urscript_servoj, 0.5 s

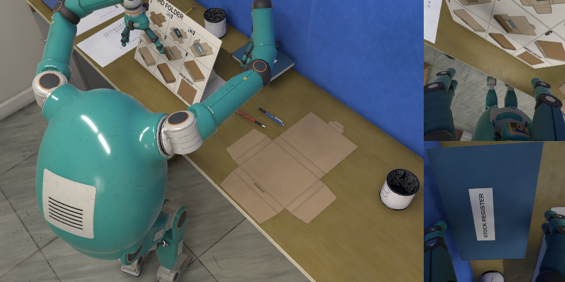R joints 109 51 -58 50 80 -98 -132, 684 -267 74, 0 0 -100, -90 44 0, 126, tips 0 -89 137, 12 88 138, -12 88 138. L joints 120 54 -47 109 -72 115 -2, 430 91 238, 0 0 -100, 0 -100 0, 126, tips 0 75 145, 12 -74 147, -12 -74 147. Torso joints 333. Base. Camera -574 -694 1302, 53 29 -80, 40 -91 -7
servoj([1.8993, 0.8815, -1.0123, 0.8707, 1.3933, -1.7070, -2.2979]) # right
rq_move(0) # right
set_thumb([0.000, -0.089, 0.137]) # right
set_index([0.012, 0.088, 0.138]) # right
set_middle([-0.012, 0.088, 0.138]) # right
servoj([2.0947, 0.9412, -0.8262, 1.9069, -1.2556, 2.0066, -0.0340]) # left
rq_move(0) # left
set_thumb([0.000, 0.075, 0.145]) # left
set_index([0.012, -0.074, 0.147]) # left
set_middle([-0.012, -0.074, 0.147]) # left
set_torso([0.333])
set_base([0.000, 0.000, 0.0000])

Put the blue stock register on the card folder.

servoj([1.8813, 0.8863, -1.0096, 0.8920, 1.3914, -1.6962, -2.2862]) # right
set_thumb([0.000, -0.090, 0.137]) # right
